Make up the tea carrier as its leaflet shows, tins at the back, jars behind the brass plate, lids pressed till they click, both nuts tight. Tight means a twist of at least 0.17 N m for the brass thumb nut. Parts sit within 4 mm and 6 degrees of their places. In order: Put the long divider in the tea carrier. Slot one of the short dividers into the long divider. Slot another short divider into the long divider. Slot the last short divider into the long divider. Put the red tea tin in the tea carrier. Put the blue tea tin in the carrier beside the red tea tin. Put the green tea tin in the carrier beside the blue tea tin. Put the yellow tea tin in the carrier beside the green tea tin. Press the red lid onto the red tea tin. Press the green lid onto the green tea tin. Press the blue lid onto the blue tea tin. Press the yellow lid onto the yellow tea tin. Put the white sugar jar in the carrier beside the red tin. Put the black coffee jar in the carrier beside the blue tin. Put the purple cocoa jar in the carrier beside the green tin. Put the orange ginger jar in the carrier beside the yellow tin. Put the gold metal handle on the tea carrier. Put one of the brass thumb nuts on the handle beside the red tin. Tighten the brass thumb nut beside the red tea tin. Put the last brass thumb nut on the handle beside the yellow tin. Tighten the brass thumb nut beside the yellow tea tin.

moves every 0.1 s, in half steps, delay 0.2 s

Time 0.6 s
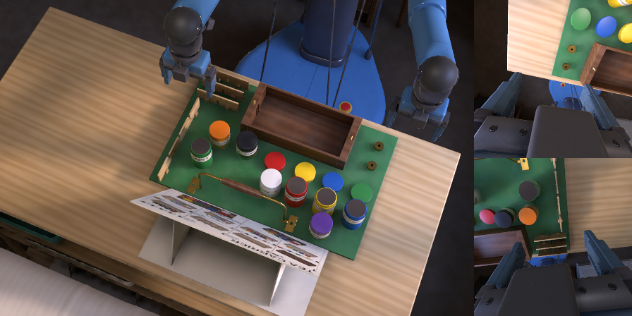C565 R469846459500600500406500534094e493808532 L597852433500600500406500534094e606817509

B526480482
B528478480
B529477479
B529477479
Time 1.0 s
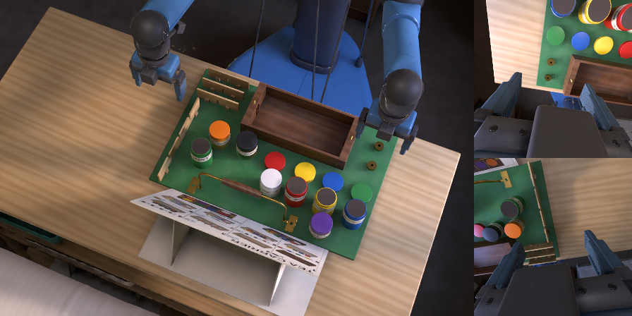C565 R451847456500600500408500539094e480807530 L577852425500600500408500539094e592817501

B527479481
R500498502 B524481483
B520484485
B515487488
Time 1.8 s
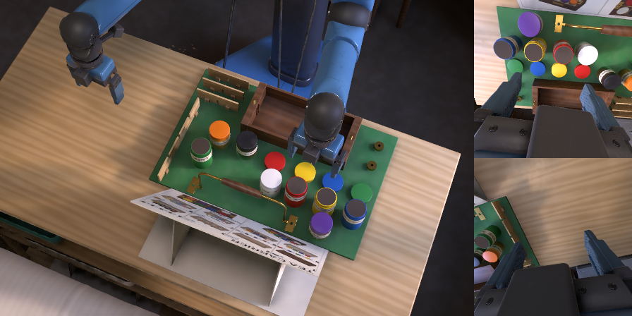C565 R418847456500600500412500547094e453807526 L541853412500600500412500547094e561817487

hold
hold
hold
hold
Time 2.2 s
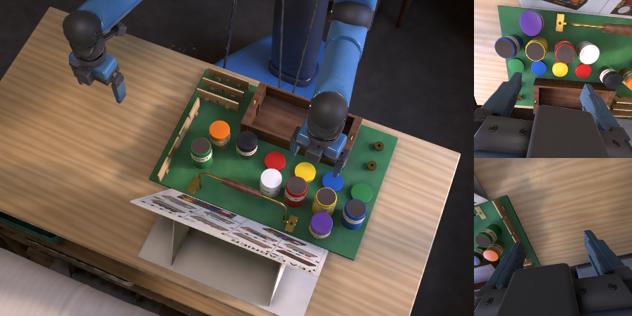C565 R420847456500600500412500547094e453807526 L543852413500600500412500547094e562817487

hold
hold
hold
R490500507500502500500 L486506510500500500460
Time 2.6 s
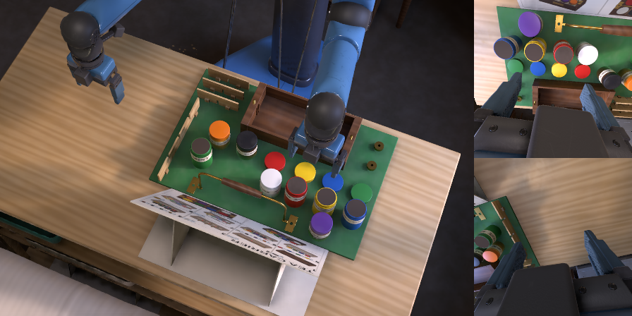C565 R419847456500600500412500547094e453807526 L541853413500600500412500547094e561817487

R475502513500506500500 L466512520500500500460
R458506522500510500500 L446520529500498500460
R448508529500512500500 L432526538
R439506536500514500500 L424530546500498500500
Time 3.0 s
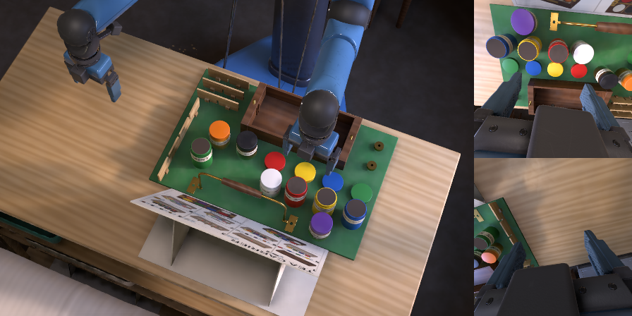C565 R416847458500600500413500550094e452808527 L537854415500600500412500547094e561818488

R438506540500516500500 L420530547500498500460
R444504538500516500500 L420532547501498502463
R455500533500512500500 L420534547501498502500
R467498524500508500500 L420534547
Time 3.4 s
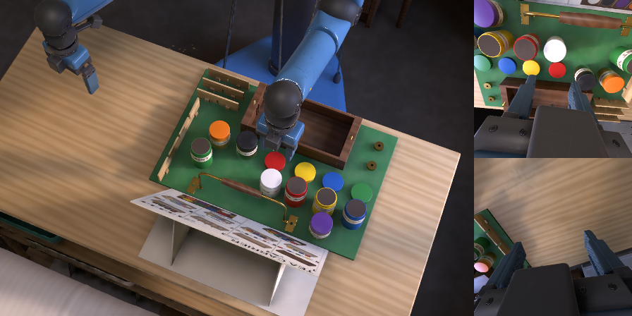C565 R402849466500600500420500560094e447808530 L519861425501600500411501546045e556819494

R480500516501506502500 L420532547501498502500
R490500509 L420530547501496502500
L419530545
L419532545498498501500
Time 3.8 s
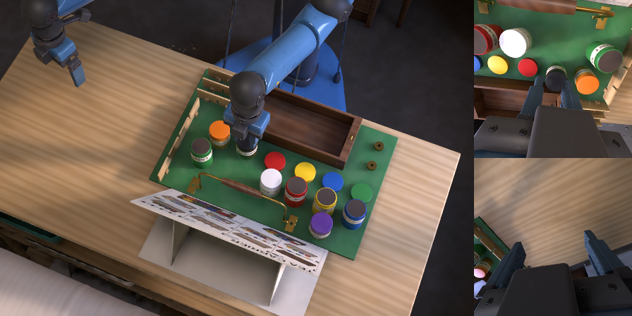C565 R396849471500600500424500565094e443808532 L501869436500600500410500544030e551819498

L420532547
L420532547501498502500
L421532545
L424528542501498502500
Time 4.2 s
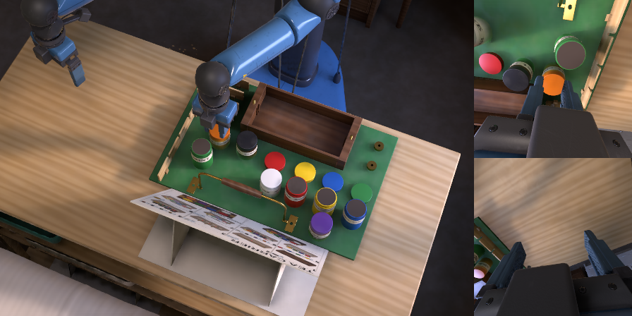C565 R396849471500600500424500564094e443808532 L483876446501600500409501543030e544818499

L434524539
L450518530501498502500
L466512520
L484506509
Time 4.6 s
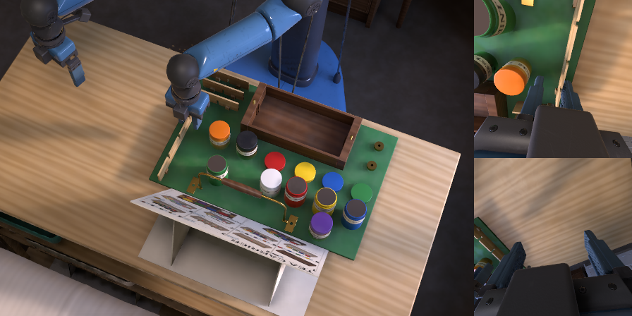C565 R395849471500600500424500564094e443808532 L467883455500600500409500541030e534814499

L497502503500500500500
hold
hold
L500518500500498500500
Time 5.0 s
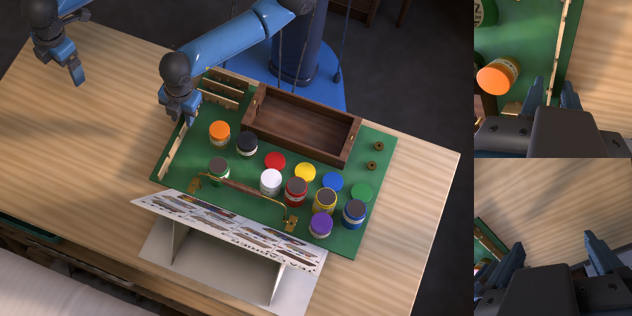C565 R396849471500600500424500564094e443808532 L464884457500600500409500541030e531812499

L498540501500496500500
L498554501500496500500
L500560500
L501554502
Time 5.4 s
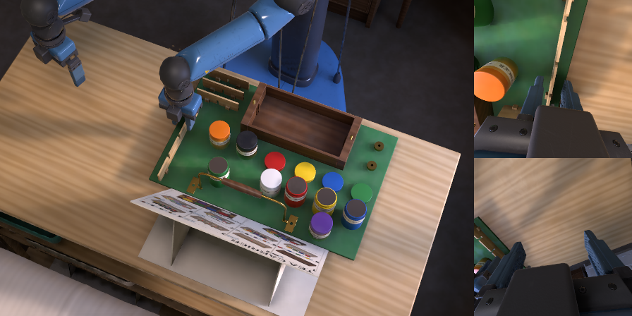C565 R396849471500600500424500564094e443808532 L464890457500600500408500539030e530811498

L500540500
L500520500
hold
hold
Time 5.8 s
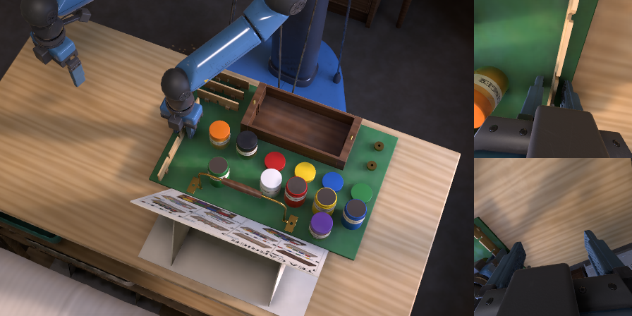C565 R396849471500600500424500564094e443808532 L464901457500600500408500538030e525807495

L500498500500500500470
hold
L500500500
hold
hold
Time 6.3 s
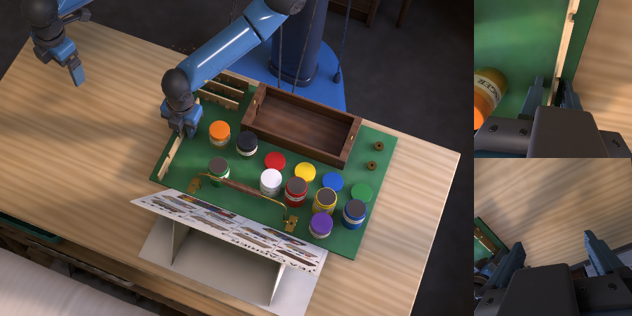C565 R396849471500600500424500564094e443808532 L464901457500600500408500538030e525807495

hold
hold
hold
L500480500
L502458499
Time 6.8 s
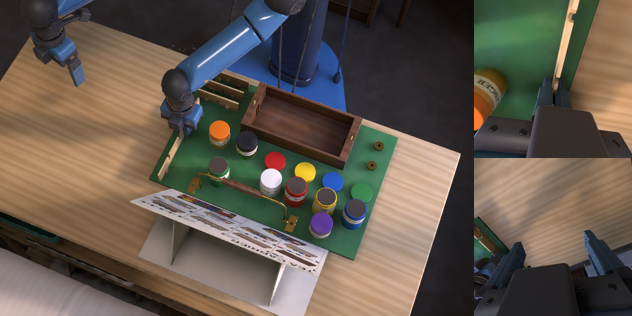C565 R396849471500600500424500564094e443808532 L464901457500600500408500538007e525807495

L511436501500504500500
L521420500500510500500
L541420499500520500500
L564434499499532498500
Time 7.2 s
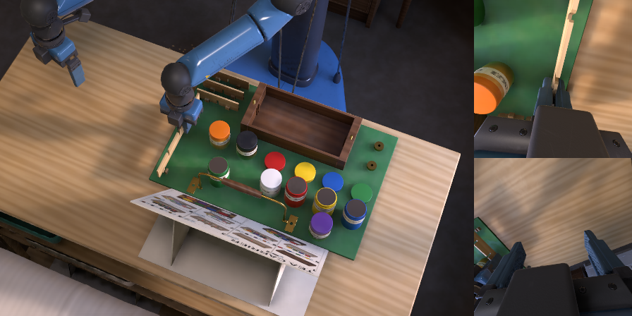C565 R395849471500600500424500564094e443808532 L464893457500600500408500539007e530811498

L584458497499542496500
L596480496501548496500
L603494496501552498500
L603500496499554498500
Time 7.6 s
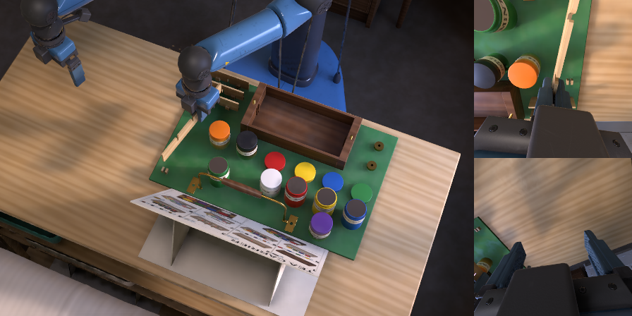C565 R396849471500600500424500564094e443808532 L477878456500600499419500559007e543819504

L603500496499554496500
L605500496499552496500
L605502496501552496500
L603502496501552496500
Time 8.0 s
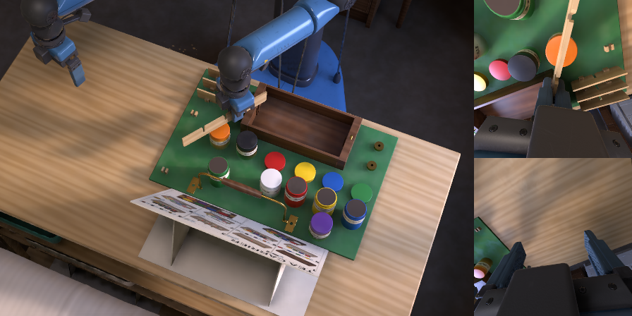C565 R396849471500600500424500564094e443808532 L500877456501600499450501586007e557824511

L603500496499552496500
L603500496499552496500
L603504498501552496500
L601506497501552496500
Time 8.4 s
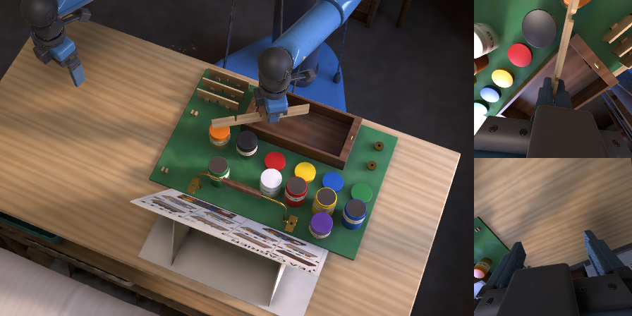C565 R396849471500600500424500564094e443808532 L523877455502600498487502599007e568826520

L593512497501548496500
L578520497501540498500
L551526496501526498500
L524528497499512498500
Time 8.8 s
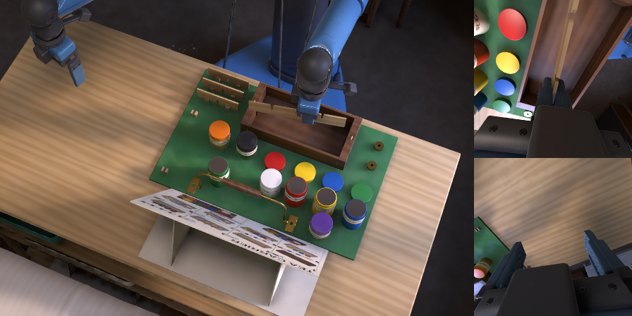C565 R396849471500600500424500564094e443808532 L545879454503600498526501597007e573826529

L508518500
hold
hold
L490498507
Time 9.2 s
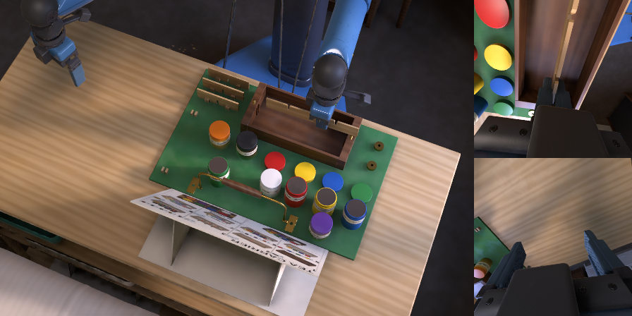C565 R396849471500600500424500564094e443808532 L552884454504600498538500593007e574825531

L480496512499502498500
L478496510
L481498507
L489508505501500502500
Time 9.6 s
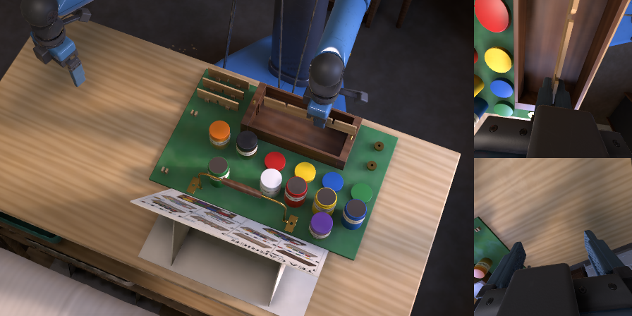C565 R396849471500600500424500564094e443808532 L550883455505600498538500592007e574825532

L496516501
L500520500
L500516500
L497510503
